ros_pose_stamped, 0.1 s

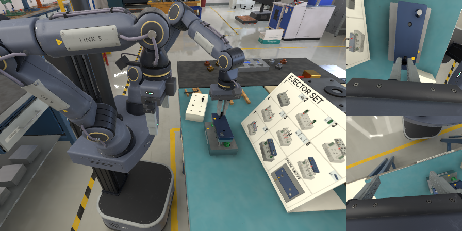R 302 -243 280, 0 0 -100, 0 100 0, 110. L 484 15 131, 0 0 -100, -96 -27 0, 12. Base. Camera 433 -616 589, -19 76 -62, 97 22 -2
right_pose: {position: {x: 0.3022, y: -0.2427, z: 0.2805}, orientation: {x: 0.000, y: -1.000, z: 0.000, w: 0.001}}
right_gripper: {position: 0.1100}
left_pose: {position: {x: 0.4843, y: 0.0154, z: 0.1314}, orientation: {x: -0.798, y: 0.603, z: 0.000, w: 0.000}}
left_gripper: {position: 0.0117}
base: {forward: 0.0000, left: 0.0000, turn_left: 0.000}

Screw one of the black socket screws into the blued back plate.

right_pose: {position: {x: 0.3022, y: -0.2427, z: 0.2804}, orientation: {x: 0.000, y: -1.000, z: 0.000, w: 0.001}}
left_pose: {position: {x: 0.4834, y: 0.0152, z: 0.1307}, orientation: {x: -0.797, y: 0.604, z: 0.000, w: 0.001}}
left_gripper: {position: 0.0000}
